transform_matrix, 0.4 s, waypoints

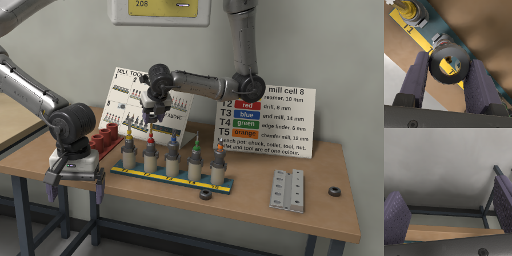R 481 -270 240, 1 0 -100, -25 -97 0, 94. L -5 -7 229, -40 -5 -92, -14 99 0, 42. Base. Camera 1295 -259 736, -89 27 -38, 27 96 6
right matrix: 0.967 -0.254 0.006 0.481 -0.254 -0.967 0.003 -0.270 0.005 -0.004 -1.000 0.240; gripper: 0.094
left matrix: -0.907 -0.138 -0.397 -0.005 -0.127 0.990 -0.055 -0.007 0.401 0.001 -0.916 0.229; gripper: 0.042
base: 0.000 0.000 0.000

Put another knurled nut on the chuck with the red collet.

left matrix: -0.907 -0.140 -0.397 -0.006 -0.128 0.990 -0.056 -0.007 0.401 0.000 -0.916 0.178; gripper: 0.032
